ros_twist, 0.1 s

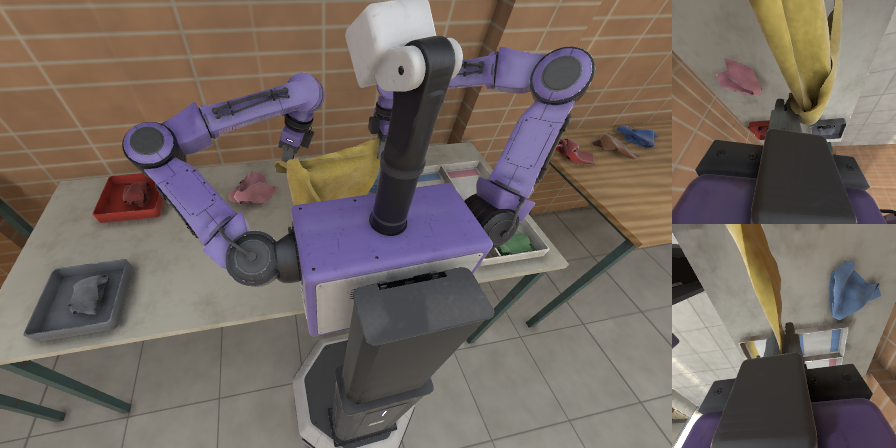R 408 -128 1117, 0 0 -100, 100 -2 0, 7. L 414 147 1125, 11 27 -96, -91 42 2, 2. Base. Camera -283 189 1667, 63 -17 -76, -23 -97 3

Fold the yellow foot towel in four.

right_twist: {linear: {x: 0.000, y: 0.000, z: 0.000}, angular: {x: 0.00, y: 0.00, z: 0.00}}
right_gripper: {position: 0.004}
left_twist: {linear: {x: -0.001, y: -0.002, z: 0.003}, angular: {x: 0.24, y: 0.41, z: -1.30}}
left_gripper: {position: 0.005}
cmd_vel: {linear: {x: 0.000, y: 0.000}, angular: {z: 0.00}}
